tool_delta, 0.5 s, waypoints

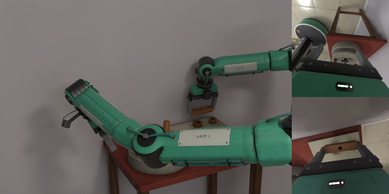R 214 846 1924, -7 98 18, 93 0 37, 103. L -153 765 1500, 40 91 14, -32 0 95, 110. Camera 921, -1 38 93, 100 3 0

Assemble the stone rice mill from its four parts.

R400347429500499498490 L500500500
